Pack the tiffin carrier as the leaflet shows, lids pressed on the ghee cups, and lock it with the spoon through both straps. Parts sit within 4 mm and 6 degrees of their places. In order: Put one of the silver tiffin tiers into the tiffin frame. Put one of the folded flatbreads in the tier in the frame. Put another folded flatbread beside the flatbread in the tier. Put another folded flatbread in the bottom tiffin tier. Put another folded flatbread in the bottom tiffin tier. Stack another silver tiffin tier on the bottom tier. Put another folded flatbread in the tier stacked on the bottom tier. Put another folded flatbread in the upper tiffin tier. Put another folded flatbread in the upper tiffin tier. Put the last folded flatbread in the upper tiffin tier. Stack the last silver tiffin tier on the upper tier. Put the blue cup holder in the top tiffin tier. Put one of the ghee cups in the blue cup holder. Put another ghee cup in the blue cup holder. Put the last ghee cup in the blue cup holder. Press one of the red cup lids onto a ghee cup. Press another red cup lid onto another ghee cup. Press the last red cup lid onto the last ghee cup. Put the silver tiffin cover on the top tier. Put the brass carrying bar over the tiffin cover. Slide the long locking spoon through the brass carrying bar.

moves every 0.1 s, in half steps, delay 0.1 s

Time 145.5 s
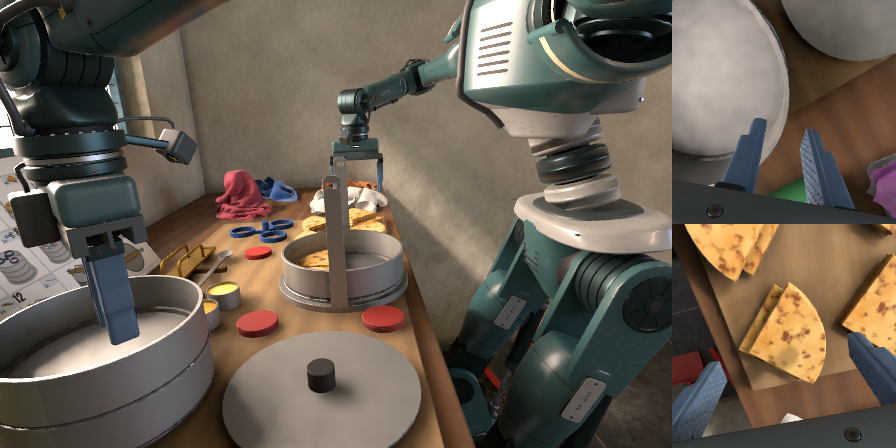C516 R516552496500600500400500507100e566482550 L455542325500600500566500425030e526468305

R498512504
hold
hold
hold
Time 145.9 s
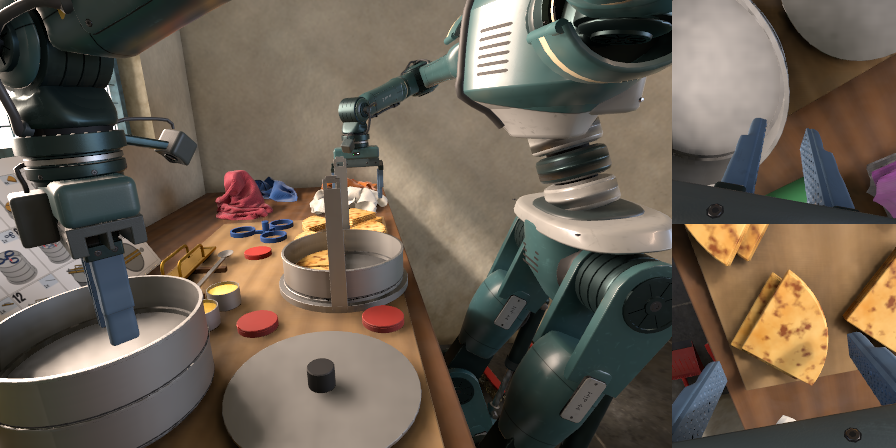C516 R516556499500600500400500505100e567482550 L455542325500600500566500425030e526468305

R495486486500500500460
R490472468500500500460
R485454445500500500460
R480440425500500500460
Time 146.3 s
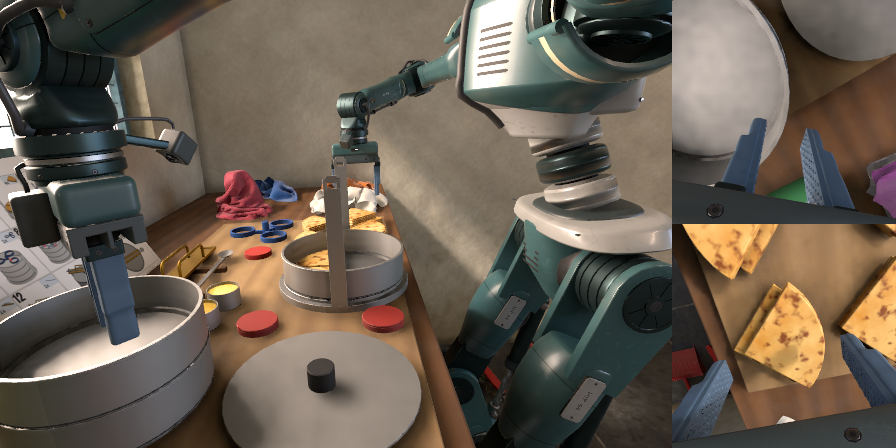C516 R514552494500600500400500505085e565482549 L455542325500600500566500425030e526468305

R477432407500500500460
R475430399500500500460e399486451
R475428397500500500460
R475426401500502500467
